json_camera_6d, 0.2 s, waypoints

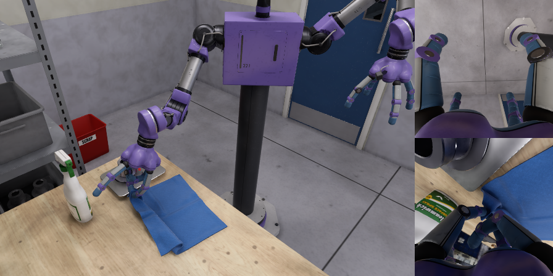R -266 188 1053, -31 91 26, 70 40 -59, 2, tips 0 -4 175, -25 0 113, 1 17 180, -140 0 160. L 632 -123 1094, 0 83 57, -100 -3 4, 195, tips 0 110 179, 110 0 179, 0 -110 179, -110 0 179. Camera 816, 0 -82 -57
{"right": {"position": [-0.266, 0.188, 1.053], "rotation": [0.644, -0.005, 0.765, 0.701, 0.404, -0.588], "gripper": 0.002, "thumb": [0.000, -0.004, 0.175], "index": [-0.025, 0.000, 0.113], "middle": [0.001, 0.017, 0.180], "ring": [-0.140, 0.000, 0.160]}, "left": {"position": [0.632, -0.123, 1.094], "rotation": [-0.051, 0.564, -0.824, -0.999, -0.028, 0.042], "gripper": 0.195, "thumb": [0.000, 0.110, 0.179], "index": [0.110, 0.000, 0.179], "middle": [0.000, -0.110, 0.179], "ring": [-0.110, 0.000, 0.179]}}

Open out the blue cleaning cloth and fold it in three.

{"right": {"position": [-0.265, 0.194, 1.058], "rotation": [0.649, 0.006, 0.761, 0.694, 0.406, -0.595], "gripper": 0.000, "thumb": [0.000, 0.002, 0.171], "index": [-0.025, 0.000, 0.113], "middle": [0.000, 0.006, 0.174], "ring": [-0.140, 0.000, 0.160]}, "left": {"position": [0.632, -0.123, 1.094], "rotation": [-0.050, 0.565, -0.824, -0.999, -0.029, 0.042], "gripper": 0.195, "thumb": [0.000, 0.110, 0.179], "index": [0.110, 0.000, 0.179], "middle": [0.000, -0.110, 0.179], "ring": [-0.110, 0.000, 0.179]}}
